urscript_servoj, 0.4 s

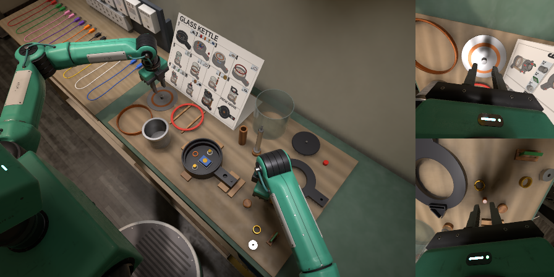R joints 69 53 -70 114 -100 97 -45, 527 -260 71, 0 0 -100, -98 -21 0, 24. L joints 89 54 -93 94 -91 87 -51, 619 334 81, 0 0 -100, 100 -4 -1, 34. Torso joints 558. Base. Camera 217 -350 916, 35 37 -86, 66 -75 -6
servoj([1.2121, 0.9334, -1.2244, 1.9885, -1.7463, 1.6983, -0.7785]) # right
rq_move(200) # right
servoj([1.5576, 0.9340, -1.6183, 1.6477, -1.5849, 1.5165, -0.8969]) # left
rq_move(175) # left
set_torso([0.558])
set_base([0.000, 0.000, 0.0000])

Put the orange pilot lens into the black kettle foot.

servoj([1.1987, 0.9326, -1.2313, 1.9858, -1.7608, 1.6846, -0.7806]) # right
